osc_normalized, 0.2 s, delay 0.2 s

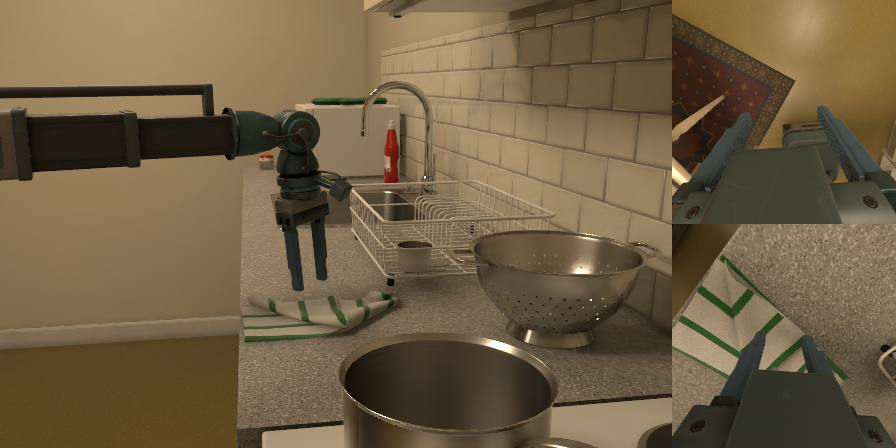R 232 -793 51, 3 -8 -100, 64 -77 9, 44. L 794 169 50, 0 0 -100, 0 -100 0, 80. Camera -756 -702 361, 97 -13 -22, -14 -99 -1

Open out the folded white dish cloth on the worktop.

[0.008, 0.212, 0.005, -0.019, 0.085, 0.268, -0.10, 0.001, 0.002, -0.001, 0.000, 0.000, 0.000, -1.00]
